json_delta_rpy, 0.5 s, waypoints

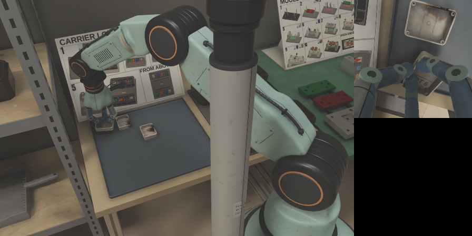R 545 329 49, 14 -4 -99, -94 29 -15, 8, tips 0 -8 145, 13 5 146, -13 5 146. Base. Camera -282 371 744, 70 -26 -67, -37 -93 -2

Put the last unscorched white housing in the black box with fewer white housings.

{"arm": {"position": {"x": -10.2, "y": -42.3, "z": 35.7}, "rotation": {"roll": 0.2, "pitch": 0.6, "yaw": -8.1}, "grip": 0.00, "thumb": {"thumb_x": 0.0, "thumb_y": 11.9, "thumb_z": -7.0}, "index": {"index_x": -21.0, "index_y": -9.9, "index_z": -14.0}, "middle": {"middle_x": 21.0, "middle_y": -10.0, "middle_z": -14.0}}}
